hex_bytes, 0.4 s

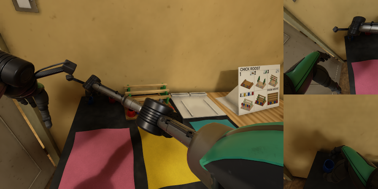R -274 458 600, -34 94 8, 3 -8 100, 60, tips 15 9 125, 24 85 125, 6 84 125, -10 40 66, -21 39 59. L -281 295 294, 0 100 0, 61 0 -79, 96, tips 15 12 123, 21 -106 124, 4 -106 125, -13 -107 122, -28 -104 102. Base. Head -38 28. Camera 1302, 5 56 83, 100 -9 0

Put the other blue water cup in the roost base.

7D97F785D8008008005F7800800800800800800800800800800800800800800800800800800800800800000800800800800800800800800800800800800800800800800800800800800
